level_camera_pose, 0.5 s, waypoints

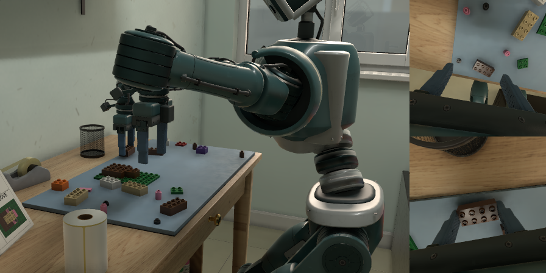R -243 414 1513, 0 100 0, 23 0 97, 63. L -108 293 1045, 0 100 0, 33 0 94, 84. Base. Camera 449, 1 23 97, 100 -4 0
R439603628500600500523500597063 L473573511500600500533500594084 B500500500

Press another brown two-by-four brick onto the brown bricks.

R439593614500600500526500596053
